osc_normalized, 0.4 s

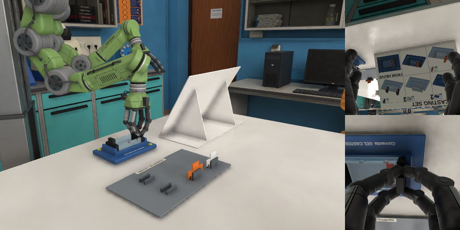R 347 -359 961, -6 -5 -100, 85 52 -8, 0, tips 20 -7 145, 18 6 145, -18 6 145, -18 -10 146. L 480 21 1131, 24 -48 -84, 93 35 7, 126, tips 18 74 147, 18 -74 147, -18 -74 147, -18 74 147. Base. Camera 179 -1302 1297, 30 91 -28, 95 -31 0

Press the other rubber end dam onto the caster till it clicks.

[0.003, -0.007, 0.034, 0.000, 0.000, 0.000, 1.00, 0.000, 0.000, 0.000, 0.000, 0.000, 0.000, 0.000, 0.000, 0.000, 0.000, 0.000, 0.000, 0.003, -0.002, -0.001, 0.000, 0.000, 0.000, -1.00, 0.000, 0.000, 0.000, 0.000, 0.000, 0.000, 0.000, 0.000, 0.000, 0.000, 0.000, 0.000, 0.000, 0.000, 0.000]
